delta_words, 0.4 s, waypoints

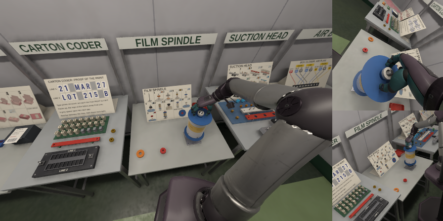R 213 524 442, 0 100 0, -100 0 9, 61, tips 15 9 125, 24 84 126, 7 85 125, -10 40 66, -22 39 60. Base. Head 13 48. Camera 827, 0 74 67, 100 0 0

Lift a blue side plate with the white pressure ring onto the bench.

R down 1 tipaway 0 close 26t500513500i500485500m500485500r500500500l500500499 B500500500 E500500
